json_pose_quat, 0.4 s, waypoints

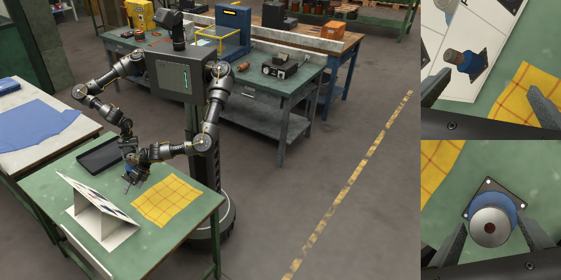R 371 -207 153, 21 14 -97, 57 -82 0, 72. L 574 -34 146, 50 -29 -82, -86 -6 -50, 110. Base. Camera 1362 889 1289, -70 -39 -60, -46 89 -4
{"right": {"position": [0.371, -0.207, 0.153], "rotation": [0.038, -0.947, -0.294, -0.122], "gripper": 0.072}, "left": {"position": [0.574, -0.034, 0.146], "rotation": [0.078, -0.668, 0.680, -0.291], "gripper": 0.110}, "base": [0.000, 0.000, 0.000]}

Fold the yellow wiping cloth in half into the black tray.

{"left": {"position": [0.506, 0.102, 0.076], "rotation": [0.018, -0.602, 0.792, -0.096]}}
